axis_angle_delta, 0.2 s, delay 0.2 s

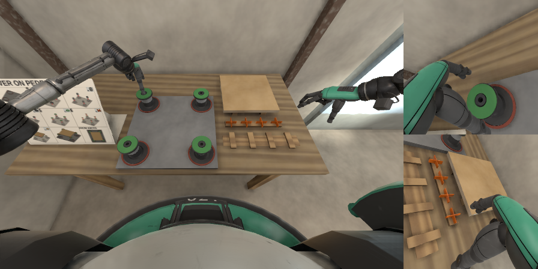R 464 -465 155, 0 0 -100, 71 70 0, 96, tips 15 -12 123, 24 106 124, 6 106 126, -10 40 66, -21 39 59. L 650 292 146, 0 0 -100, -95 -30 0, 96, tips 16 13 123, 24 -106 124, 6 -106 126, -10 -40 66, -21 -39 60. Base. Head 0 55. Camera 97 0 577, 52 0 -85, 0 -100 0

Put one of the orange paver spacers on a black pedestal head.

right position: 0.0 0.0 0.0; thumb: 0.0 0.1 0.0; index: 0.0 0.0 0.0; middle: 0.0 0.0 0.0; ring: 0.0 0.0 -0.1; little: 0.0 0.0 0.0
left position: -2.6 -7.2 1.2; rotation: 0.01 -0.01 -1.00 12.5; thumb: 0.0 0.1 0.0; index: 0.0 0.0 0.0; middle: 0.0 0.0 0.0; ring: 0.0 0.0 0.0; little: 0.0 0.0 0.0
base: 0.0 0.0 0.0
